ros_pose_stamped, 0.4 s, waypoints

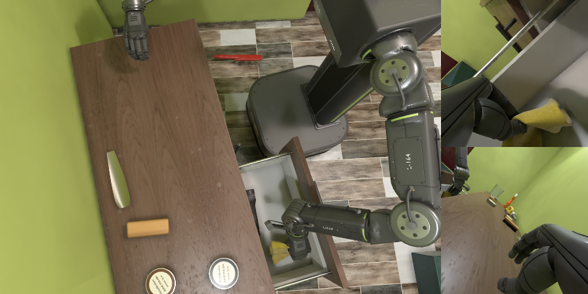R 607 -125 867, 8 47 -88, 15 86 48, 30, tips 13 18 105, 17 61 105, 4 60 105, -11 61 102, -23 63 92. L 328 549 667, 1 4 -100, 0 -100 -4, 0, tips 13 -31 105, 14 -43 105, 2 -40 106, -11 -38 103, -24 -40 92. Camera 528 391 1719, -7 -21 -98, -96 27 1
right_pose: {position: {x: 0.6069, y: -0.1252, z: 0.8671}, orientation: {x: 0.082, y: 0.965, z: 0.248, w: 0.023}}
right_gripper: {position: 0.0298}
right_thumb: {thumb_x: 0.0129, thumb_y: 0.0181, thumb_z: 0.1048}
right_index: {index_x: 0.0173, index_y: 0.0606, index_z: 0.1052}
right_middle: {middle_x: 0.0036, middle_y: 0.0604, middle_z: 0.1052}
right_ring: {ring_x: -0.0109, ring_y: 0.0614, ring_z: 0.1022}
right_little: {little_x: -0.0233, little_y: 0.0628, little_z: 0.0921}
left_pose: {position: {x: 0.3280, y: 0.5491, z: 0.6667}, orientation: {x: -1.000, y: 0.002, z: -0.004, w: 0.018}}
left_gripper: {position: 0.0000}
left_thumb: {thumb_x: 0.0125, thumb_y: -0.0306, thumb_z: 0.1054}
left_index: {index_x: 0.0141, index_y: -0.0427, index_z: 0.1054}
left_middle: {middle_x: 0.0022, middle_y: -0.0400, middle_z: 0.1060}
left_ring: {ring_x: -0.0109, ring_y: -0.0383, ring_z: 0.1026}
left_little: {little_x: -0.0236, little_y: -0.0400, little_z: 0.0920}

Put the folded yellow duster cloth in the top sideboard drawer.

right_pose: {position: {x: 0.6068, y: -0.1252, z: 0.8671}, orientation: {x: 0.081, y: 0.965, z: 0.248, w: 0.023}}
right_gripper: {position: 0.0301}
right_thumb: {thumb_x: 0.0130, thumb_y: 0.0178, thumb_z: 0.1048}
right_index: {index_x: 0.0172, index_y: 0.0606, index_z: 0.1052}
right_middle: {middle_x: 0.0037, middle_y: 0.0604, middle_z: 0.1053}
right_ring: {ring_x: -0.0108, ring_y: 0.0614, ring_z: 0.1021}
right_little: {little_x: -0.0226, little_y: 0.0628, little_z: 0.0919}
left_pose: {position: {x: 0.3283, y: 0.5032, z: 0.6302}, orientation: {x: -0.999, y: 0.003, z: -0.003, w: 0.043}}
left_thumb: {thumb_x: 0.0148, thumb_y: -0.0497, thumb_z: 0.0979}
left_index: {index_x: 0.0161, index_y: -0.0313, index_z: 0.1010}
left_middle: {middle_x: 0.0043, middle_y: -0.0340, middle_z: 0.1024}
left_ring: {ring_x: -0.0108, ring_y: -0.0390, ring_z: 0.1025}
left_little: {little_x: -0.0228, little_y: -0.0407, little_z: 0.0919}
